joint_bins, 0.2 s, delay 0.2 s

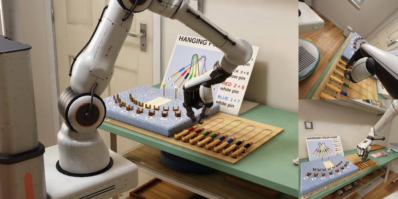R joints 16 20 105 6 92 -158, 513 -17 99, 0 0 -100, -19 98 0, 0, tips 22 53 175, 23 80 176, 9 62 104, -14 57 93, -30 56 84. Torso joints 453. Camera -602 -1124 713, 60 73 -33, 78 -63 0

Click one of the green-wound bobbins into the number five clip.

127 133 130 131 120 129 0 127 124 129 127 131 130 128 127 129 128 128 130 128 128 128 128
